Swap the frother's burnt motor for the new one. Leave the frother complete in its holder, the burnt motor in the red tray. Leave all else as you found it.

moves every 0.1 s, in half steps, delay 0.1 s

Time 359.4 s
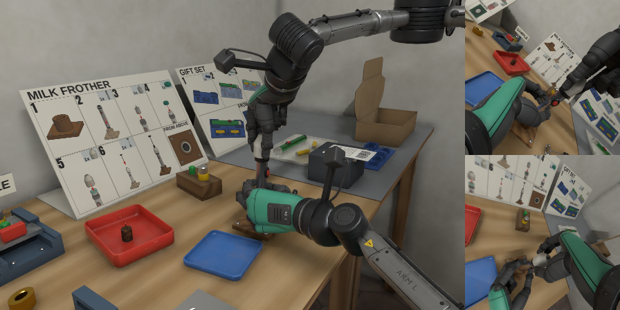C519 R510552410500600500476500597027t515525625i524566626m507567626r490543556l478542551e586496434 L510572409494517598600500506017t515471624i524440626m507439625r490457556l478459551e567570285

R500500500500502500500t500498500i500502500m500502500
Rt500495500i500506500m500505500r500499501l500499501
Rt500494500i500508500m500507500r500498504l500500503
Rt500496500i500506500m500505500r500499504l500499504
Rr500499507l501497504
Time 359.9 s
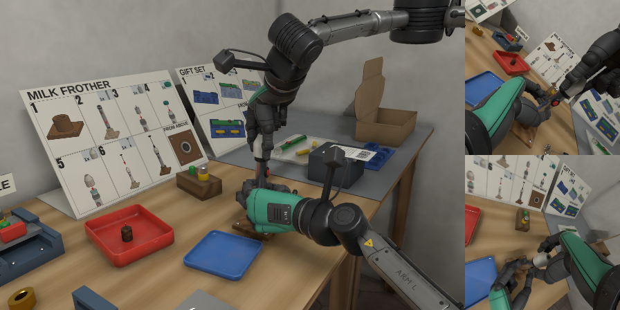C519 R510552410500600500477500597037t515520625i524572626m507572626r490542557l478541552e586496434 L510572409494517598600500506017t515471624i524440626m507439625r490457556l478459551e567570285

Ri499500500l501498505
Rr500499505
Rr500500502
Rr500500502l501500502
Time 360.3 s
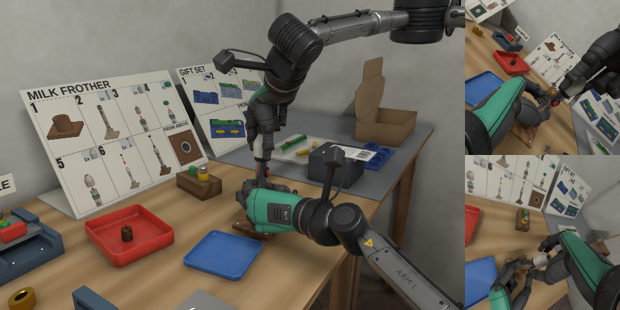C519 R510552410500600500477500597041t515518625i524575626m507575626r490540564l478539558e586496434 L510572409494517598600500506017t515471624i524440626m507439625r490457556l478459551e567570285

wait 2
R502496501
R502494501498492499500t500501500
R502494501498462499500
R502498501500428500500
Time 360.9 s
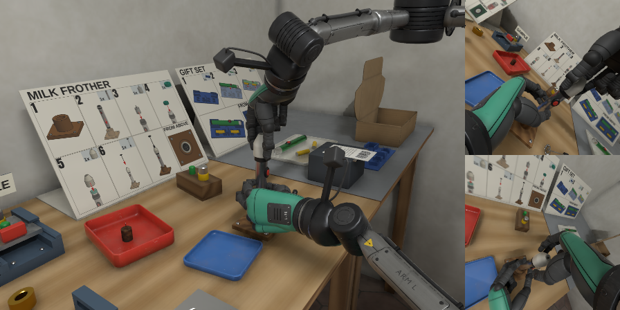C519 R510552411500600500475500597041t515519625i523574626m507575626r490540566l479539560e587496434 L510572409494517598600500506017t515471624i524440626m507439625r490457556l478459551e567570285

R502498501500408500500e560488561
R502498501500404500500
R500498500499404502500
R501500498499404502500e564508550
